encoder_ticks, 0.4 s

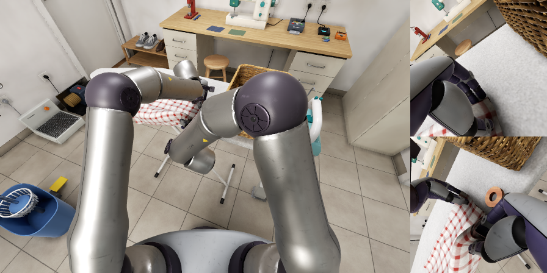R joints -46 46 121 54 -53 79, 509 78 930, 72 68 -14, 50 -66 -56, 0, tips 16 41 138, 23 56 138, 6 54 138, -12 53 134. L joints -22 50 86 -61 22 54, 671 11 898, 2 -1 -100, -96 27 -3, 34, tips 16 -20 137, 24 -71 138, 6 -70 138, -14 -73 134. Camera 44 0 1436, 61 0 -79, -1 -100 0
1522,2573,3421,2662,1444,2950,0,16,41,138,23,56,138,6,54,138,-12,53,134,1795,2615,3032,1348,2298,2660,34,16,-20,137,24,-71,138,6,-70,138,-14,-73,134

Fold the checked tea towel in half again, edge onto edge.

1522,2573,3421,2662,1445,2950,1,22,85,114,21,29,124,5,42,130,-12,53,134,1800,2622,3031,1327,2290,2678,13,17,-22,137,23,-62,138,5,-60,138,-13,-65,134
